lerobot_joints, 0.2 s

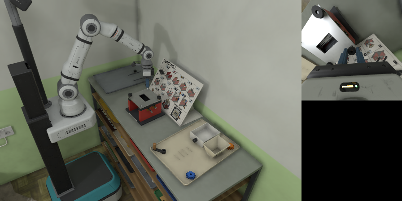R joints 15 22 107 0 50 -160, 539 -131 169, 0 -1 -100, 57 82 0, 25. Torso joints 493. Base. Camera -183 -1237 1018, 45 66 -60, 83 -56 0
{"j1.pos": 15.1, "j2.pos": 22.2, "j3.pos": 107.5, "j4.pos": -0.5, "j5.pos": 50.0, "j6.pos": -159.7, "grip.pos": 23, "t1.pos": 493.4, "forward.pos": 0.0, "left.pos": 0.0, "turn_left.pos": 0.0}

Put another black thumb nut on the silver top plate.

{"j1.pos": 15.1, "j2.pos": 22.4, "j3.pos": 107.4, "j4.pos": -0.4, "j5.pos": 50.0, "j6.pos": -159.9, "grip.pos": 0, "t1.pos": 493.4, "forward.pos": 0.1, "left.pos": 0.0, "turn_left.pos": 0.0}
